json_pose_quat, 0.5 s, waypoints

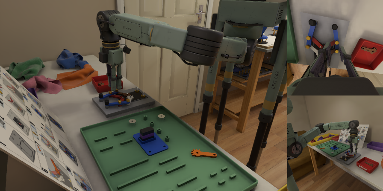R 571 -352 74, 0 0 -100, -17 -99 0, 26. Camera 1118 265 436, -68 -57 -45, -64 76 1
{"arm": {"position": [0.571, -0.352, 0.074], "rotation": [0.001, -0.996, 0.085, 0.002], "gripper": 0.026}}

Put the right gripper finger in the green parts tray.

{"arm": {"position": [0.569, -0.356, 0.066], "rotation": [-0.001, -0.997, 0.080, 0.001]}}
